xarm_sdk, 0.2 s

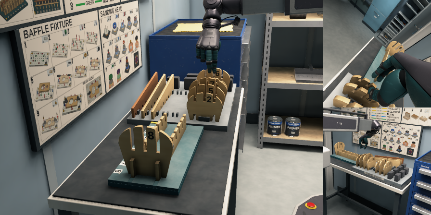R 639 21 207, 1 0 -100, 11 99 0, 21, tips 15 30 122, 24 66 123, 7 66 123, -9 31 78, -18 32 70. Base. Camera 625 1204 518, 16 -92 -36, -99 -15 -4
arm.set_servo_cartesian([638.9, 21.1, 207.4, 179.9, 0.3, 173.8])
arm.set_gripper_position(195)
arm.move_thumb(15.3, 29.7, 121.9)
arm.move_index(23.8, 66.1, 122.8)
arm.move_middle(6.7, 66.0, 122.5)
arm.move_ring(-8.5, 31.3, 78.2)
arm.move_little(-18.4, 32.4, 70.2)
base.move(0.0, 0.0, 0.0)

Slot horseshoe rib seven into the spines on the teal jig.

arm.set_servo_cartesian([636.0, -5.4, 194.2, 180.5, -0.1, 173.7])
arm.set_gripper_position(192)
arm.move_thumb(14.4, 29.4, 122.3)
arm.move_index(23.8, 65.1, 122.8)
arm.move_ring(-8.6, 31.1, 77.9)
arm.move_little(-17.6, 32.0, 69.8)
base.move(-0.3, 0.0, 0.0)
